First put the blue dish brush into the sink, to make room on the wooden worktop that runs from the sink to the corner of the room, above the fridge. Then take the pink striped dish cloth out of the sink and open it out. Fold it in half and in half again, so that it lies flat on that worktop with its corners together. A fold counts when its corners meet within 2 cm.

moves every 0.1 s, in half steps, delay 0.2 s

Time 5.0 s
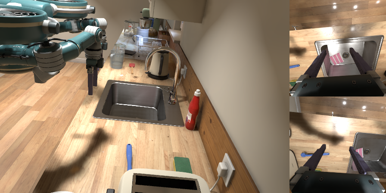C526 R455606467500600500501500600080e431556418 L446610549500600500501500600080e404562583

hold
R504500495500510500500
R509502490501526498495
R520506479501552496500
R530508467504580495496
R537510456504600493500
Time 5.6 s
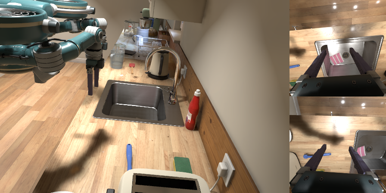C526 R456606466501600500512500599075e431556417 L446610549500600500501500600080e404562583

R540510453504608493496
R540510453506608493500
R540510453508608494497
R539510455508608492500
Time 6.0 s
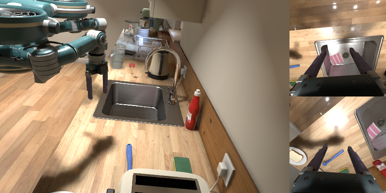C526 R463608458505600501570496571069e430557412 L446610549500600500501500600080e404562583

R539510455510608492497
R539510455512608493500
R540510453512608493496
R539510455514606494500
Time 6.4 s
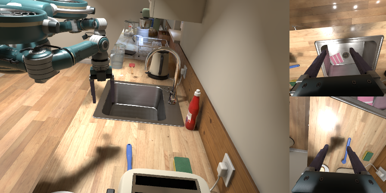C526 R471610449511599501599489506063e428559408 L446610549500600500501500600080e404562583

R539508455517606492497
R539510455517606492500
R539510455519608493497
R540510453521608493500
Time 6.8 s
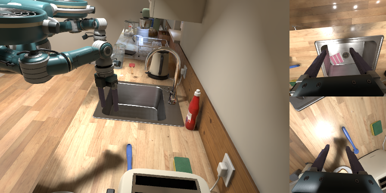C526 R478612440516599502578488439056e427561404 L446610549500600500501500600080e404562583

R540508453522606494496
R539510455522604494500
R539510455524606494497
R539510455525604492500
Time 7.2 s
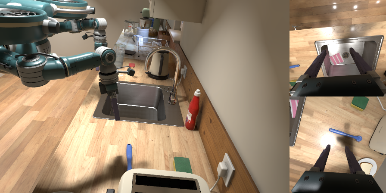C526 R486614431521598502517499402049e426562402 L446610549500600500501500600080e404562583

R539510455527604493497
R539510455527604493500
R539508455531604494497
R541510455533602494500
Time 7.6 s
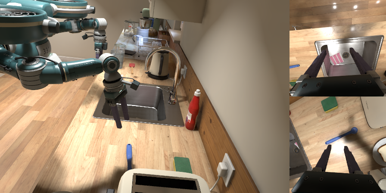C526 R493616422527596502450516415043e425564402 L446610549500600500501500600080e404562583

R539510455533600494500
R533508461526588495500
R524504471520566495500
R517502484511538497500
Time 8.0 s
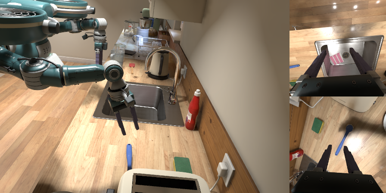C526 R501618413532595503410531470040e427566404 L446610549500600500501500600080e404562583

hold
R503500497501504498500
hold
R500500500500500500500
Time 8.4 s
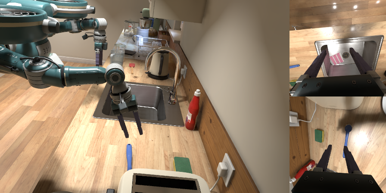C526 R504618410534594502406534495040e428565407 L447610549500600500501500600080e404562583

hold
hold
R500502500 L500502500
R500510500e500508500 L500508500e499508502
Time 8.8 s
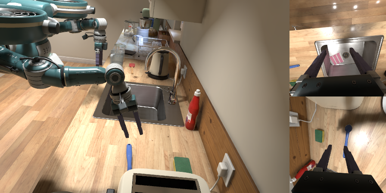C526 R504618410534594502406534495040e428565407 L447610549500600500501500600080e404562583

R500522500e501520498 L500522500e500522500
R498538499e501536498 L500538500e500538500
R498550499e499546498 L500552500e500548500
R500554500e500546500 L500552500e498544501
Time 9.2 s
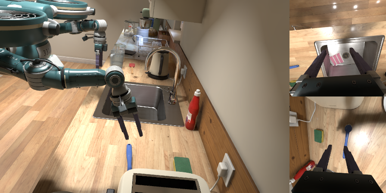C526 R504621410534594502406534495040e428567407 L447613549500600500501500600080e404564583

R500552500e500548500 L500552500e498546501
R500544500e500544500 L500544500e499546502
R500538500e500540500 L500540500e500542500
R500540500e500538500 L500538500e499538502
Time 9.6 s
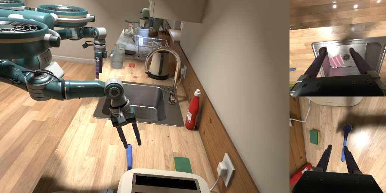C526 R504631410534594502406534495040e428576407 L447623549500600500501500600080e404572583

R500538500e500538500 L500536500e500536500
R500536500e500536500 L498534499e500536500
R500536500e500538500 L500538500e500538500
R500536500e500538500 L500536500e500536500
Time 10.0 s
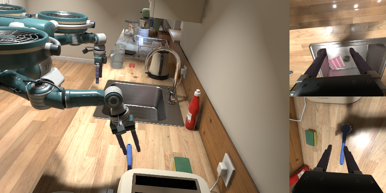C526 R503639410534594502406534495040e428584407 L447630549500600500501500600080e404580583

R500536500e500536500 L500536500e500536500
R500536500e500536500 L500536500e500536500
R500534500e500536500 L500534500e502538501
R500524500e500530500 L500524500e502532499
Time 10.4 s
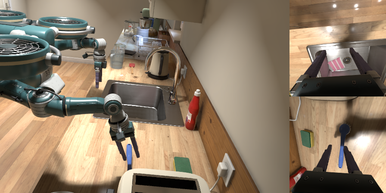C526 R504646410534594502406534495040e428591407 L447637549500600500501500600080e404587583

hold
hold
hold
hold
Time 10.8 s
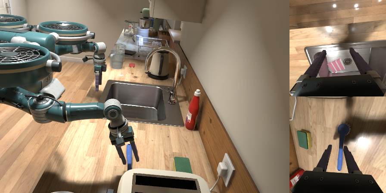C526 R504649410534594502406534495040e428597407 L446641549500600500501500600080e404593583

hold
R500508500 L500500500
R500518500
R500534500
R502544501
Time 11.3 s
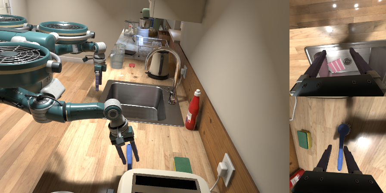C526 R504650410534594502406534495040e428596407 L447641549500600500501500600080e404593583

R502544501
R500536500
R500524500
R500516500500500500460
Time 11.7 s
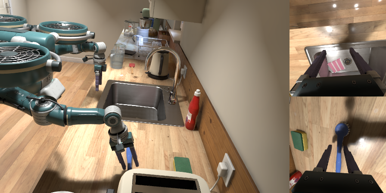C526 R504657410534594502406534495040e428600408 L447641549500600500501500600080e404593583

hold
hold
hold
hold
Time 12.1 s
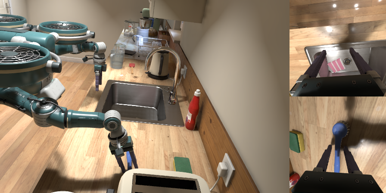C526 R504661410534594502406534495040e428601409 L447641549500600500501500600080e404593583

hold
hold
hold
hold
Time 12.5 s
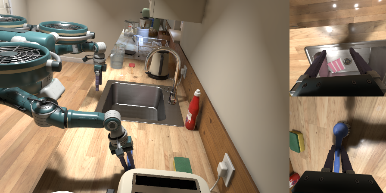C526 R504661410534594502406534495017e428601409 L447641549500600500501500600080e404593583

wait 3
R500498500 L501500498
R498490501 L506500493501508498500
R495478503 L513498483503518497494
R492460506 L524498467504532493500
R488446513 L534496453506542491490
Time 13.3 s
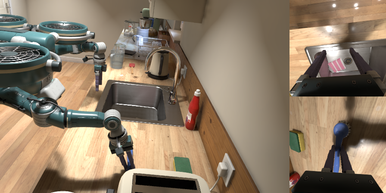C526 R503660411534594502406534495017e428601408 L447641548501600500504500600080e404593582

R481448540500500500500 L539496447507550489500
R473460569500502500500 L542496443508554488490
R469480591500502500500 L542496443508556488500
R469488599501502498500 L543496441508556488495
